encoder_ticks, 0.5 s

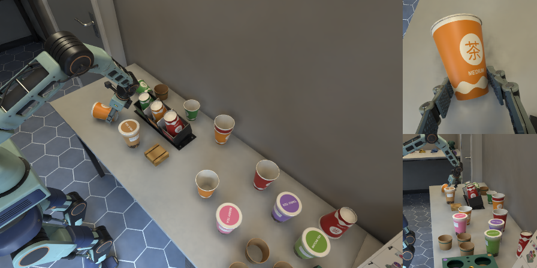R joints 8 58 22 92 12 45 -123, 491 193 35, -24 43 -87, 87 50 0, 60. Torso joints 406. Base. Camera 175 -659 915, 49 40 -78, 69 -72 6
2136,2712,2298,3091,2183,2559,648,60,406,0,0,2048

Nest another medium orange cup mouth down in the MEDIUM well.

2108,2652,2280,3118,2170,2561,696,57,406,0,0,2048
